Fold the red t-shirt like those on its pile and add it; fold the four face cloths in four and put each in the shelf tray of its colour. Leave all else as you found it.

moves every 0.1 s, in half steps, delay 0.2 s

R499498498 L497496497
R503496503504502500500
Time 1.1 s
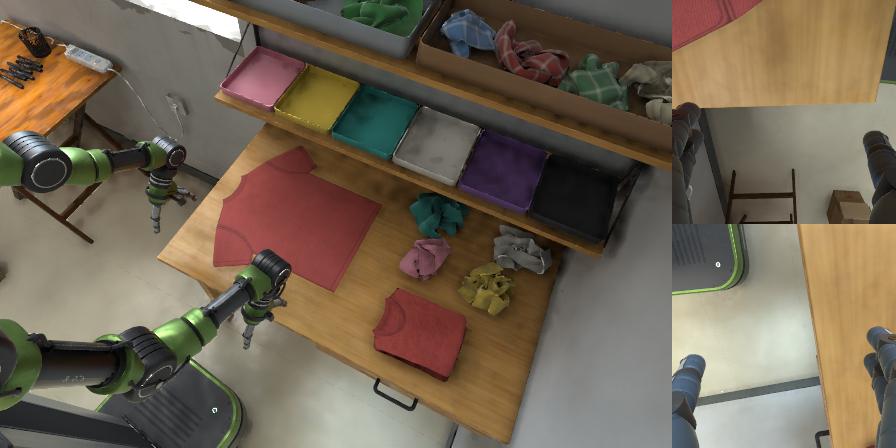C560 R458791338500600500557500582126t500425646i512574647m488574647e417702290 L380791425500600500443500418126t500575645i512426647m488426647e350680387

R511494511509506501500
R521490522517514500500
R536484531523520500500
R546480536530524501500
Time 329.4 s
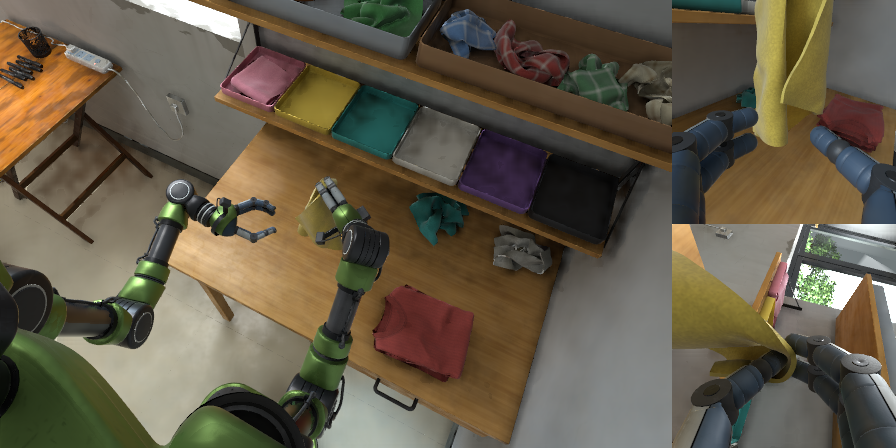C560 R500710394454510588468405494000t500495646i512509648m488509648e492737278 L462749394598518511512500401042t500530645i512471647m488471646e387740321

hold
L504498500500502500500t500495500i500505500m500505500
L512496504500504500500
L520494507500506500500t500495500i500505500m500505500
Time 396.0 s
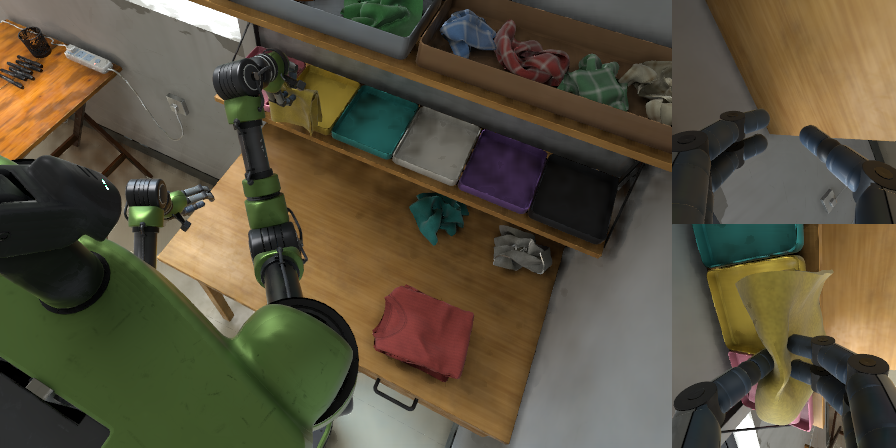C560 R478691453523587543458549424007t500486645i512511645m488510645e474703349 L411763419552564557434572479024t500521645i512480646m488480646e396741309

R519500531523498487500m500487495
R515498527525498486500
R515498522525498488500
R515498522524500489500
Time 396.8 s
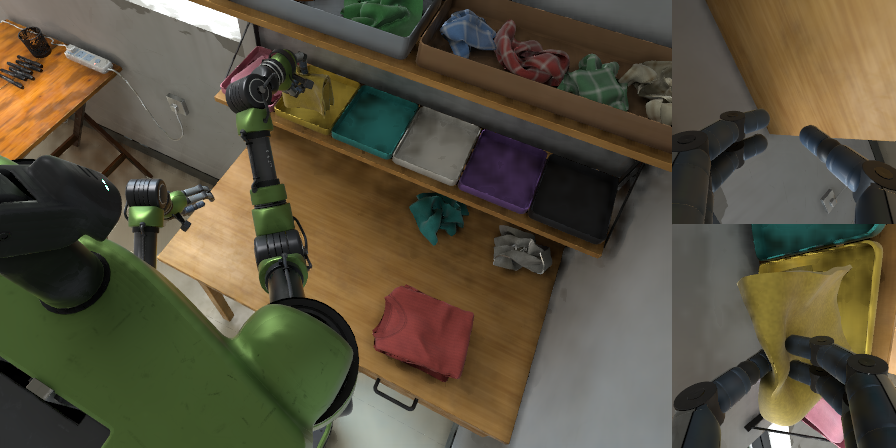C560 R484691466534570563466571439006t500485646i512509645m488508645e477707346 L411763419552564557434572479024t500521645i512480646m488480646e396741309

R527502547514500492500i500489496
R528500549512498493500
R529502547512498493500
R530502549512498493500
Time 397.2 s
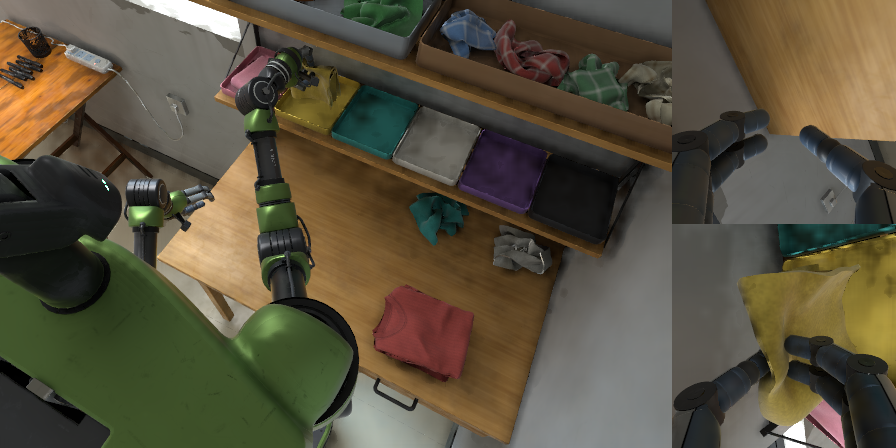C560 R488692474537562569470579446006t500485646i512509644m488508645e478706348 L411763419552564557434572479024t500521645i512480646m488480646e396741309

R530504549511500496500
R530504549509500496500
R530504549507500497500
R530506549507500495500
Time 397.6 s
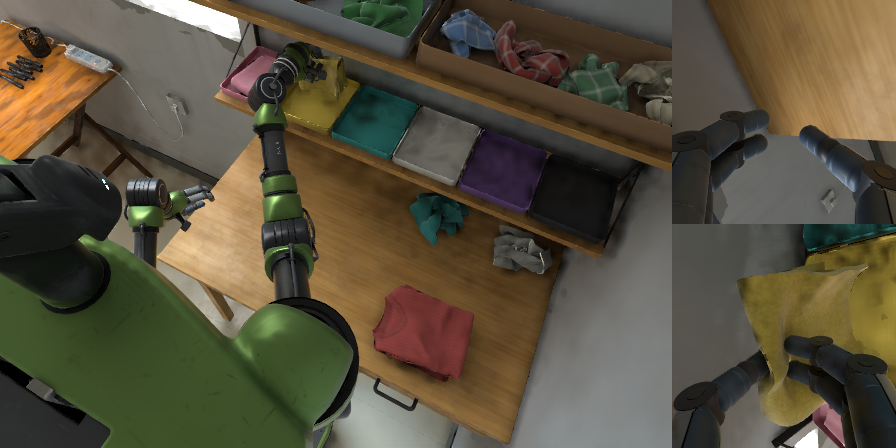C560 R493692483539556573473583451006t500485646i512509644m488508644e480701352 L411763419552564557434572479024t500521645i512480646m488480646e396741309

R530506549507500495500
R528506545507500497500
R523504536506498498500
R516502524506498498500
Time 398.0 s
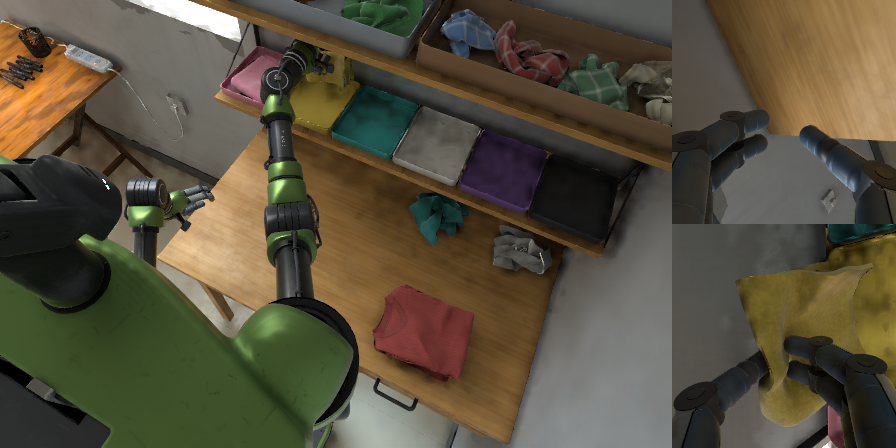C560 R498694492540552575475585454006t500485646i512508644m488508644e482693357 L411763419552564557434572479024t500521645i512480646m488480646e396741309

R509500512
R504498500502500499500
hold
hold
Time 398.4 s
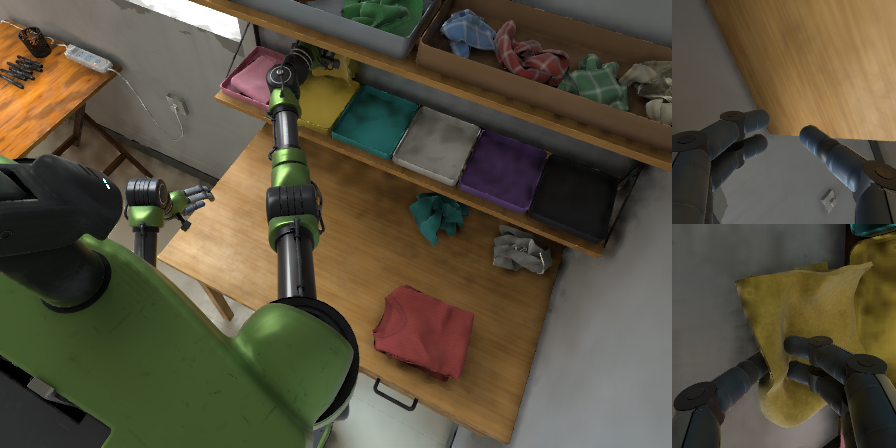C560 R501695498540550577476587457006t500485646i512508644m488508644e484685361 L411763419552564557434572479024t500521645i512480646m488480646e396741309

hold
hold
hold
R502496493
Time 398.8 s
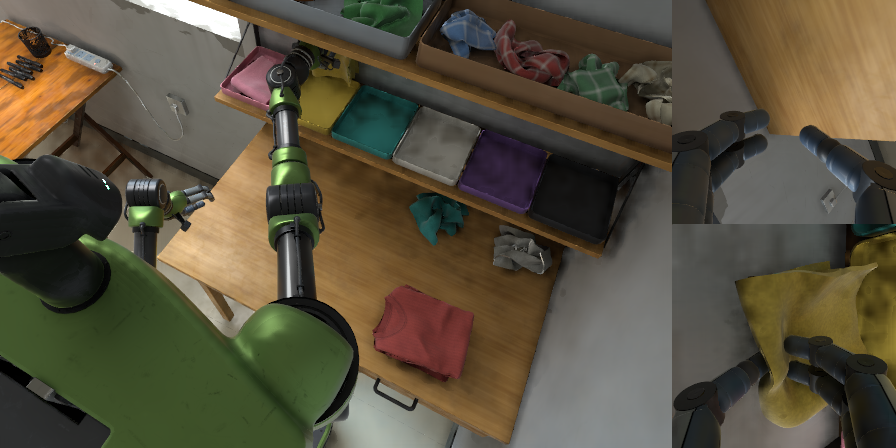C560 R501695498541550577476587457006t500485646i512508644m488508644e484684361 L411763419552564557434572479024t500521645i512480646m488480646e396741309

hold
hold
hold
hold
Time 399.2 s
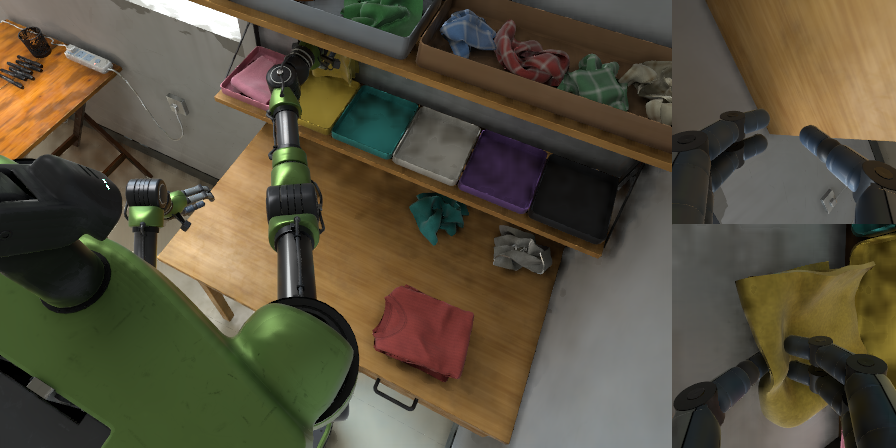C560 R501695498541550577476587456006t500485646i512508644m488508644e484685361 L411763419552564557434572479024t500521645i512480646m488480646e396741309

R498500490500500500500
R494506485498500501500
R491514478497500503500
R487518473493500505500
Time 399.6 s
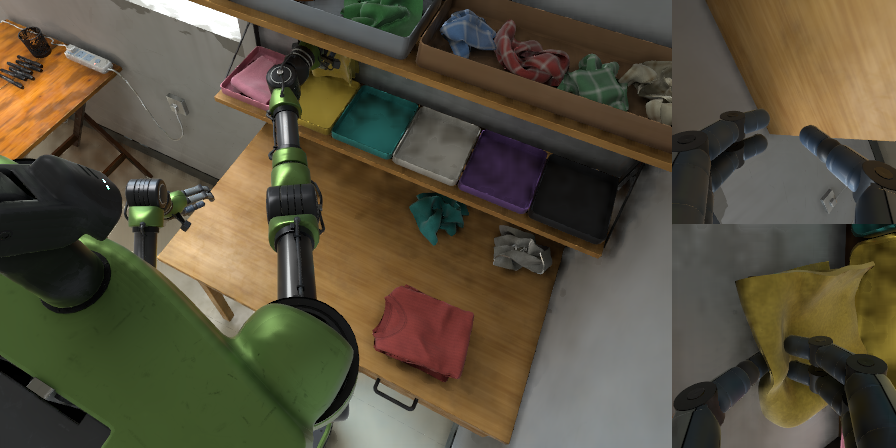C560 R501695498541550577476587456006t500485646i512508644m488508644e484685361 L411763419552564557434572479024t500521645i512480646m488480646e396741309

R486520469491500505500
R486522469491500505500
R486522469491500505500
R488524468490500506500
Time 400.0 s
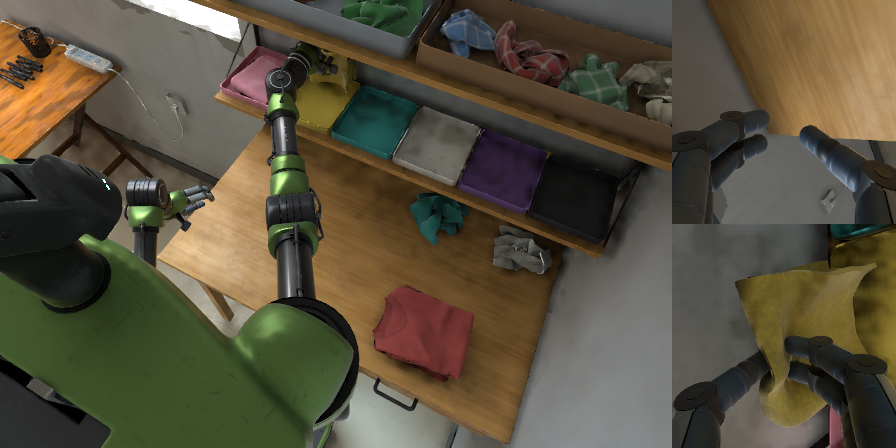C560 R499698495539553575474584453006t500485646i512508644m488508644e483690359 L411763419552564557434572479024t500521645i512480646m488480646e396741309

R488520468490500506500
R488522468487500505500
R486520469487500505500
R485522467488500507500
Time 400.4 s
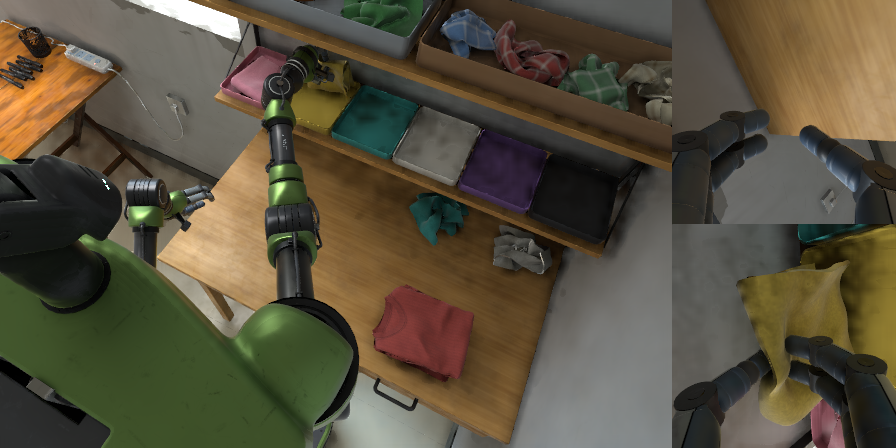C560 R497702490537559571471581448006t500485646i512509645m488508645e482696356 L411763419552564557434572479024t500521645i512480646m488480646e396741309

R486522469488500507500
R486524469488500507500
R487524471488500507500
R487522471488500507500
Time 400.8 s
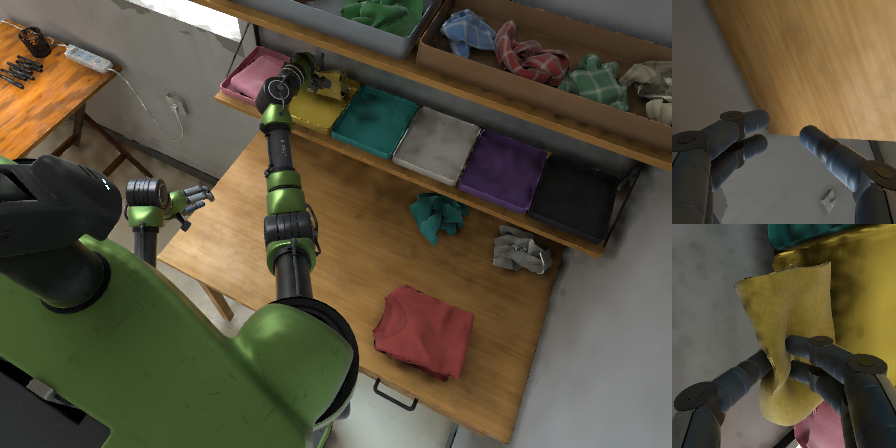C560 R494706485535566567468575443006t500485646i512509645m488508645e482699353 L411763419552564557434572479024t500521645i512480646m488480646e396741309

R488522468486500508500
R488522468486500508500
R488522468486500508500
R486520469486500508500
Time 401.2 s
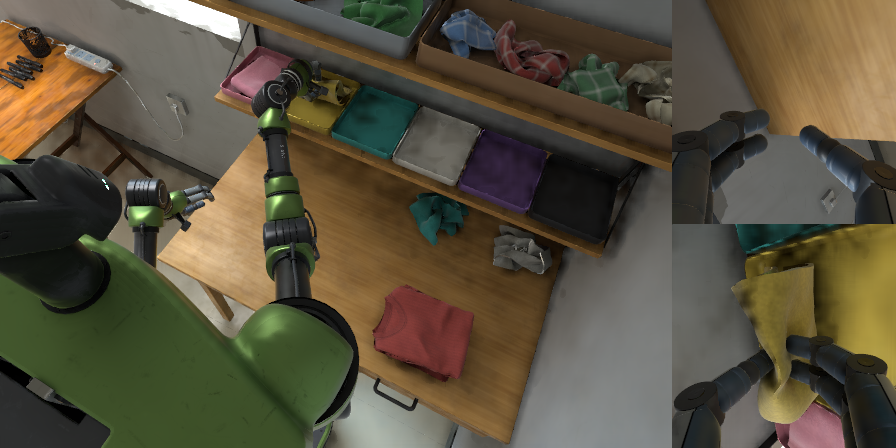C560 R491711480532572561465569437007t500485646i512509645m488509645e481702351 L411763419552564557434572479024t500521645i512480646m488480646e396741309

R485520467486500508500
R485518467486500508500
R487514473488500507500
R491508478489500504500
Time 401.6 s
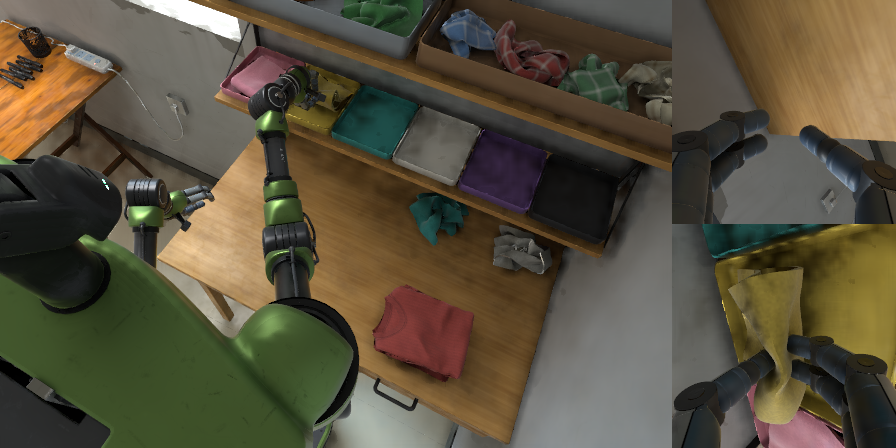C560 R489715475529578555462562432007t500486646i512510645m488509646e480704350 L411763419552564557434572479024t500521645i512480646m488480646e396741309

R494504485
hold
hold
hold
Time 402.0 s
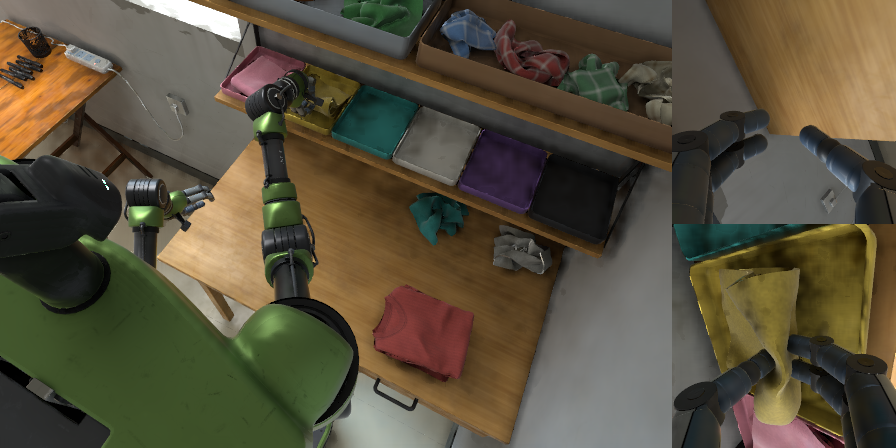C560 R487717471527583550460556428007t500486645i512510646m488510646e480705349 L411763419552564557434572479024t500521645i512480646m488480646e396741309

hold
hold
R502498499
hold
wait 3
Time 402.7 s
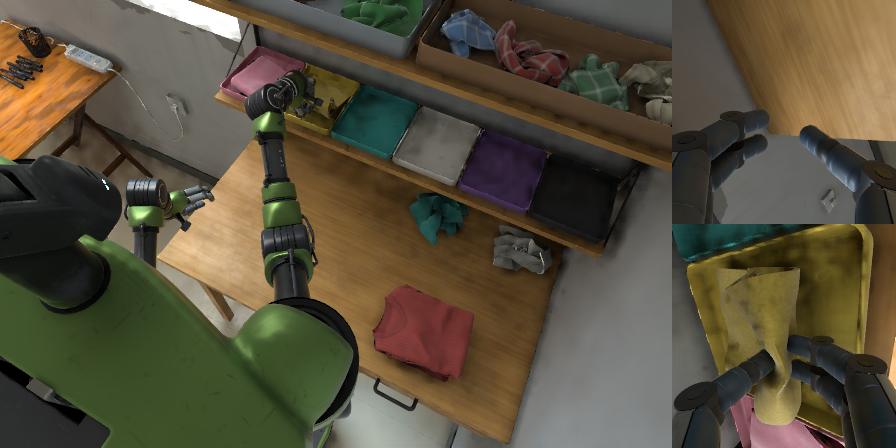C560 R487718472526583549460556427007t500486645i512510646m488510646e480705349 L411763419552564557434572479024t500521645i512480646m488480646e396741309

Rt500517492i500490496m500489495
Rt500506496i500500498m500499498
Rt500493499i500511500m500511500
Rt500488500i500514501m500514501
Rt500487501i500514501m500514501
Rt500492501i500508501m500508501
Rt500498500i500502500m500503500
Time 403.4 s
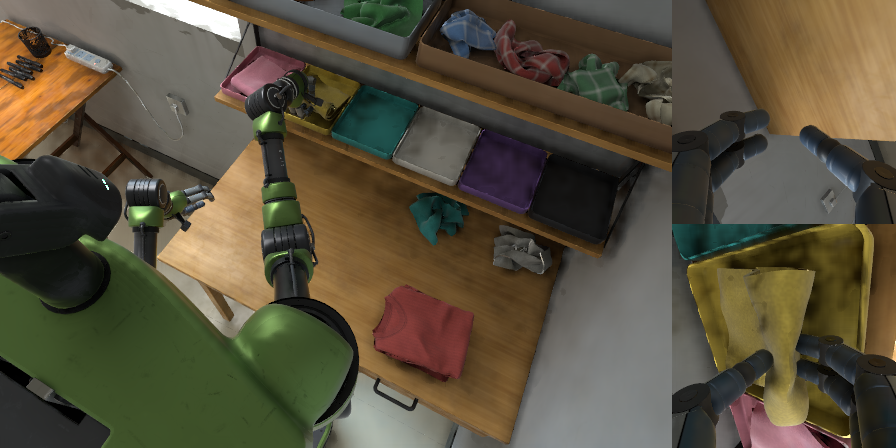C560 R487718472526583549460556427021t500480645i512519646m488518646e480705349 L411763419552564557434572479024t500521645i512480646m488480646e396741309

hold
Rt500501500i500499500
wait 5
R499492492
R497486486501500502500
R494478479
R492472473
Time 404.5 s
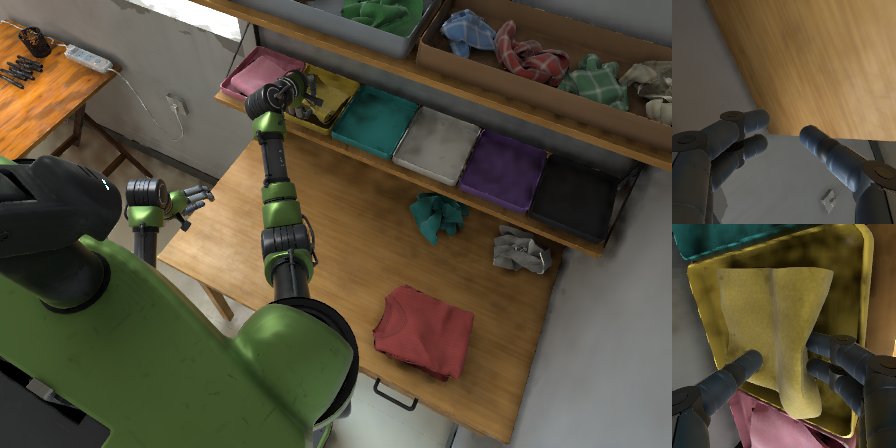C560 R487717471526583549460556427034t500474645i512525646m488525647e480705349 L411763419552564557434572479024t500521645i512480646m488480646e396741309

R488468470
R488466470
R488466470
R488464470
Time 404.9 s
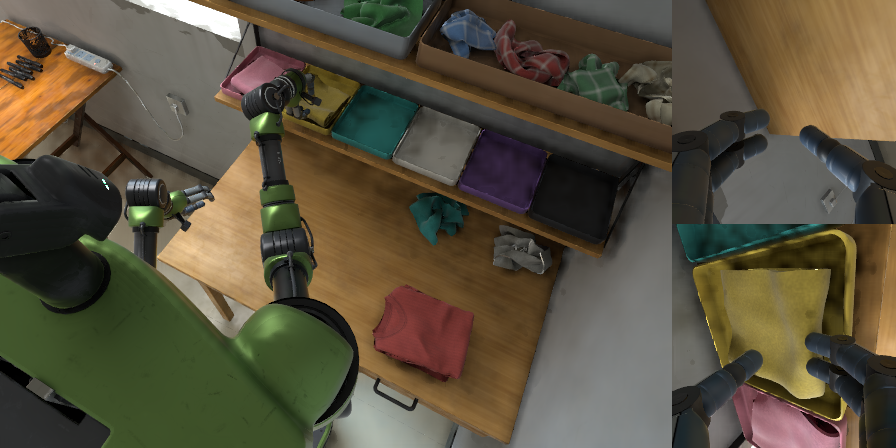C560 R485713468526583550460556428034t500474645i512525646m488525647e479707347 L411763419552564557434572479024t500521645i512480646m488480646e396741309

R486464469
R487464471
R488470475
R492478479
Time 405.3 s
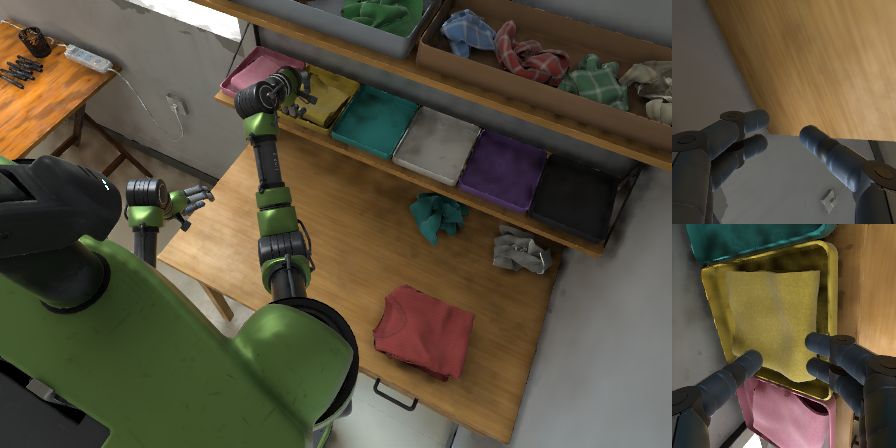C560 R483708463526583550460556428034t500474645i512525646m488525647e478708346 L411763419552564557434572479024t500521645i512480646m488480646e396741309

R495486487
hold
hold
R500498496
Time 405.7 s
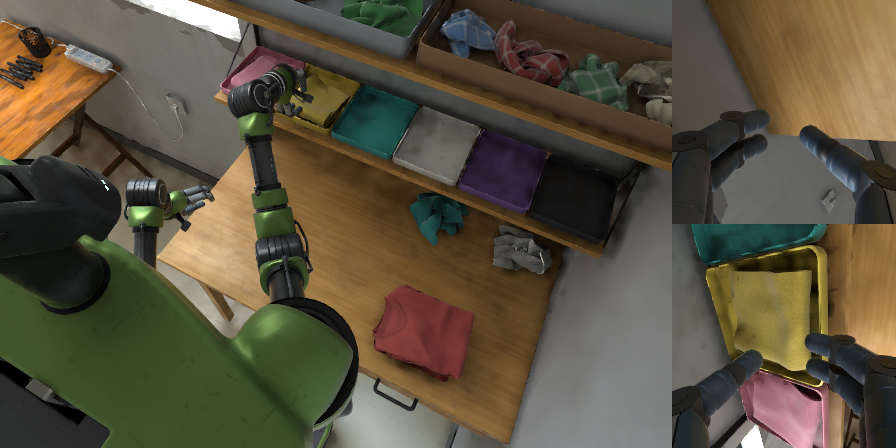C560 R481704460526583550460556428034t500474645i512525646m488525647e477709345 L411763419552564557434572479024t500521645i512480646m488480646e396741309

hold
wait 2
R502498489504504505500t500496500i500504500m500504500
R502498478508512510500t500492500i500508500m500508500
R501500463515520518500m500507500
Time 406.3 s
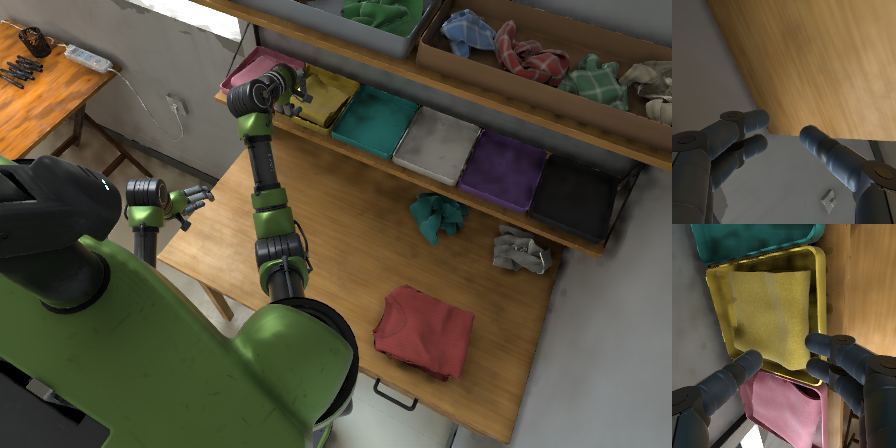C560 R481703460526583549460556427034t500474645i512525646m488525647e477709345 L411763419552564557434572479024t500521645i512480646m488480646e396741309

R500500451519528523500
R502502444521532526500
R504500443521534526500
R506502444521536526500
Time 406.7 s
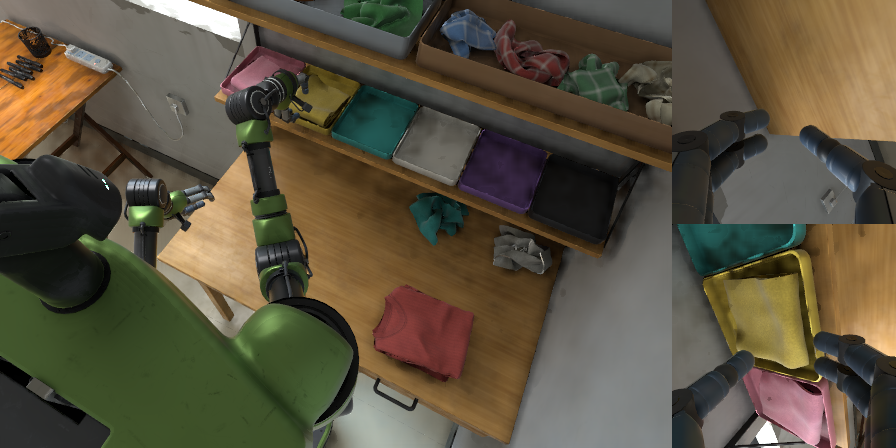C560 R481704455524581553448557436049t500467645i512532647m488532647e477712342 L411763419552564557434572479024t500521645i512480646m488480646e396741309

R508504448521536526500
R511504451522536528500
R515504456520534529500
R520504458520534529500
